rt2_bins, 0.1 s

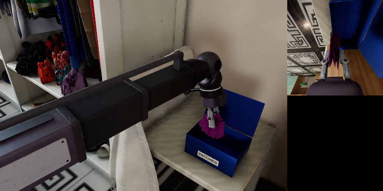R 706 417 616, 19 -18 -97, 71 70 1, 19. Camera 436 -171 1118, 6 83 -55, 100 -8 -1

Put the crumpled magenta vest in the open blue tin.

0 135 132 128 128 128 128 218
